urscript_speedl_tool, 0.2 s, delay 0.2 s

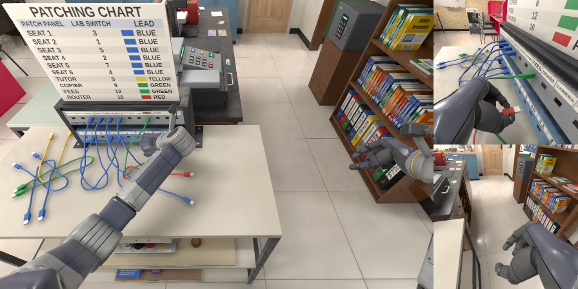R 371 436 345, -45 85 28, 53 0 85, 15, tips 15 25 124, 15 68 125, 6 43 74, -10 40 66, -22 39 59. L -220 560 537, -3 77 64, 100 3 2, 1, tips 17 -36 125, 16 -59 126, 6 -45 62, -10 -43 56, -22 -42 51. Base. Head 0 47. Camera 1494, 0 73 68, 100 0 0

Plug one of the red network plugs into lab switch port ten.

speedl(in_tool([0.000, 0.000, 0.000, 0.00, 0.00, 0.00]), a=5) # right
rq_move(215) # right
set_thumb([0.000, 0.000, 0.000]) # right
set_index([0.000, 0.000, 0.000]) # right
set_middle([0.000, 0.000, 0.000]) # right
set_ring([0.000, 0.000, 0.000]) # right
set_little([0.000, 0.000, 0.000]) # right
speedl(in_tool([0.009, 0.003, 0.074, 0.00, 0.00, 0.00]), a=5) # left
rq_move(255) # left
set_thumb([0.005, -0.027, -0.016]) # left
set_index([0.008, 0.025, -0.021]) # left
set_middle([0.000, 0.000, 0.000]) # left
set_ring([0.000, 0.000, 0.000]) # left
set_little([0.000, 0.000, 0.000]) # left
set_base([0.000, 0.000, 0.00])
set_head([0.00, 0.00])
